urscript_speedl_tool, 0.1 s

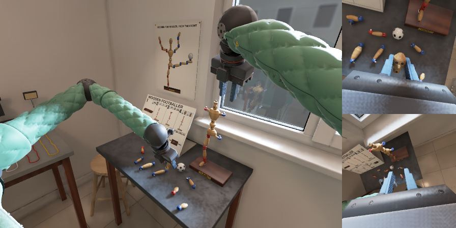R 186 155 530, 16 91 39, 64 21 -74, 29. L 10 518 629, 29 90 32, 73 0 -68, 30. Camera 630, 1 39 92, 100 -2 0

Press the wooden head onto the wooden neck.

speedl(in_tool([0.000, 0.000, 0.000, 0.00, 0.00, 0.00]), a=5) # right
rq_move(187) # right
speedl(in_tool([0.217, 0.046, -0.123, 0.00, 0.75, 0.00]), a=5) # left
rq_move(255) # left
